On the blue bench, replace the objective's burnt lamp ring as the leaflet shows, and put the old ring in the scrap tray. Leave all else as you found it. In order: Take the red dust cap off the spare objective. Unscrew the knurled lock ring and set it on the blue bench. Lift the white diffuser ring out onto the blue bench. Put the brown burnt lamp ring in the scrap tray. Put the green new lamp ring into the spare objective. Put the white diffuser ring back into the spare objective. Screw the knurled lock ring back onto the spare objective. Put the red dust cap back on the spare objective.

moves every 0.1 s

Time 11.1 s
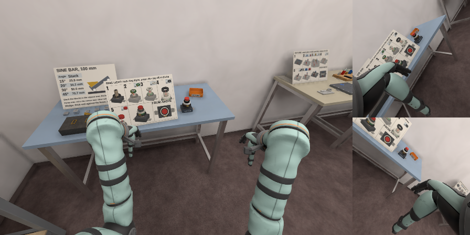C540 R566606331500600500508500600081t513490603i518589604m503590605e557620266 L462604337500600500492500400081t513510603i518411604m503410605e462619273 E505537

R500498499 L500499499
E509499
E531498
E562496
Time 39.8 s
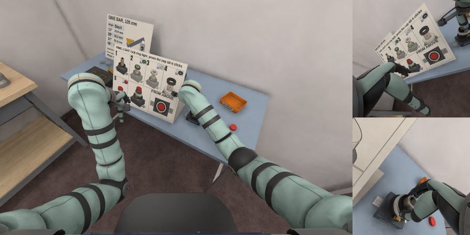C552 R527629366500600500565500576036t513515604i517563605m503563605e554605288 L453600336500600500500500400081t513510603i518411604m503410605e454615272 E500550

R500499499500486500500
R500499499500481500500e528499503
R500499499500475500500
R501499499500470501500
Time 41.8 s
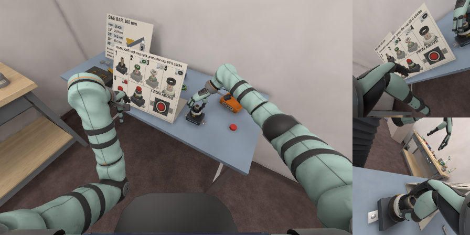C553 R527629365499600501401499486036t513515604i517564605m502563605e576583304 L453599336500600500500500400081t513510603i518411604m503410605e454615272 E500550

hold
Rt500525493i500482496m501491497
Rt500509499i500494499m501497499
Rt500499500i500501500m500501500
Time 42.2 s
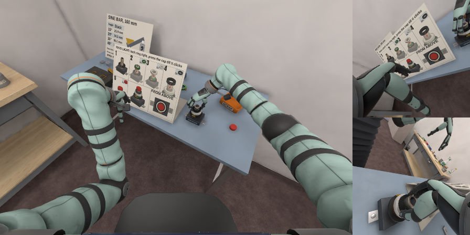C553 R527629366499600501401499486036t512515604i518564605m502563605e576583304 L453599336500600500500500400081t513510603i518411604m503410605e454615272 E500550

Rt500499500m500501500
Rt500499500i499502500m500502500
Rt500498500i499502500m500502500
Rt500494500i500505500m500506500
Rt500492500i500509500m500508500
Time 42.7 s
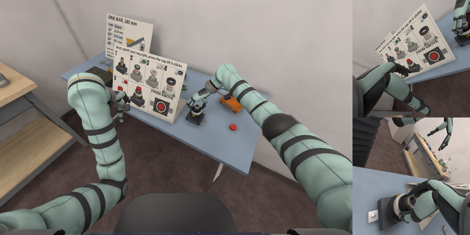C553 R527629366499600501401499486046t512510605i517569605m502568605e576583304 L453599336500600500500500400081t513510603i518411604m503410605e454615272 E500550

Rt500495500i500506500m501505500
Rt500498500i500501500
hold
Rt500501500
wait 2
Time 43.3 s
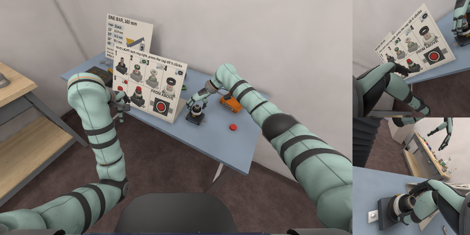C553 R527629366499600501401499486053t512507605i517572605m503572605e576583304 L453599336500600500500500400081t513510603i518411604m503410605e454615272 E500550

R500498499500509500500
R500498499500520500500
R500499499500532500500
R500499498500542500500e524517480
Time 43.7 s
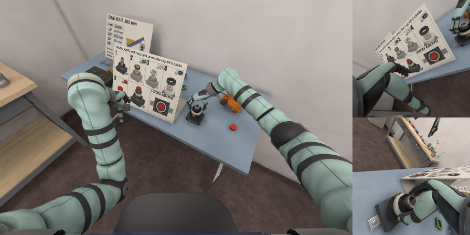C553 R527629366500600500403500524052t512507605i517572605m503572605e583587299 L453600336500600500500500400081t513510603i518411604m503410605e454615272 E500550

R500498498500547500500
R499498498500550500500e513514483
R498499499500552501500
R499499500501552501500
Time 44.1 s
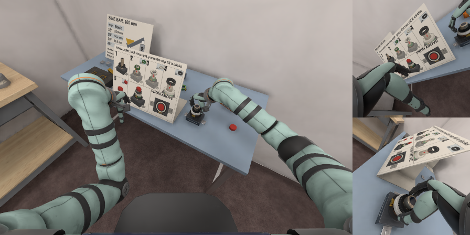C552 R527629366500600500440500580052t512507605i517572605m503572605e588594292 L453600336500600500500500400081t513510603i518411604m503410605e453615273 E500550

R499499499500552500500
R499499499500552499500
R499498500500550499500
R499498500500547499500
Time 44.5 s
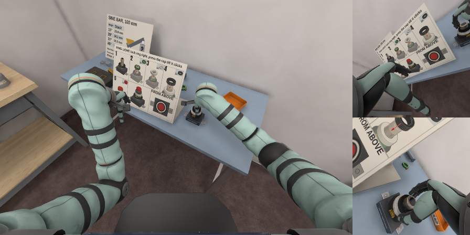C552 R527629366498600500522500598052t512507605i517572605m503572605e576601291 L453600336500600500500500400081t513510603i518411604m503410605e453615272 E500550

R499499498500541498500e456507502
R499499498500534498500e465500505
R500498499500525498500
R500498498499516499500
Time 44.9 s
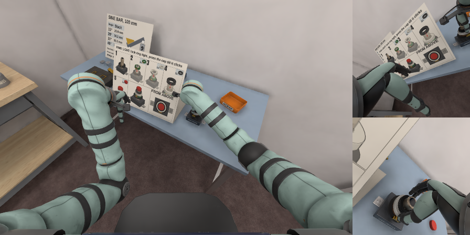C553 R527629366499600501563500577052t512507605i517572605m503572605e561602292 L453600336500600500500500400081t513510603i518411604m503410605e454615272 E500550

R500499498499508499500
hold
hold
Rt500503500i500498500m500497500
Rt500505500i500495500m500495500
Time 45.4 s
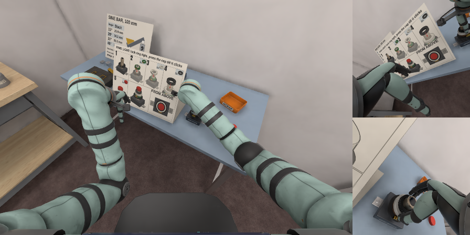C552 R527629366500600500567500574052t512507605i517572605m503572605e558602292 L453600336500600500500500400081t513510603i518411604m503410605e454615273 E500550

Rm500495500
Rt500504500i500495500m500495500
Rt500504500i500495500m500495500
Rt500504500i500495500m500495500
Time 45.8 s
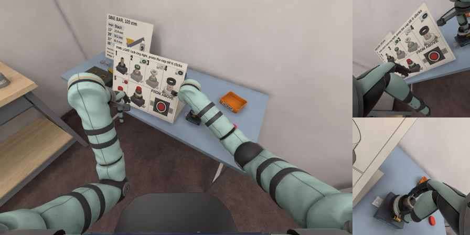C553 R527629366500600500567500574041t513512605i517566605m503565605e558602292 L453600336500600500500500400081t513510603i518411604m503410605e454615272 E500550

Rt500499500i500495500m500495500
Rt500503500i500498500m500499500
Rt501512499i500493499m500497499
Rt501520496i500489497m500495498
Rt502522495i500487497m500494498
Rt501522495i500485497m500492498
R500498499
hold
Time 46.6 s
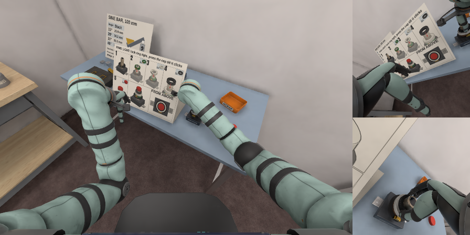C553 R527629366500600500567500574036t513514605i518563605m503563605e558602292 L453600336500600500500500400081t513510603i518411604m503410605e454615272 E500550

hold
R500498499501492500500
R500498499501483500500
R500498498500474500500e533496502
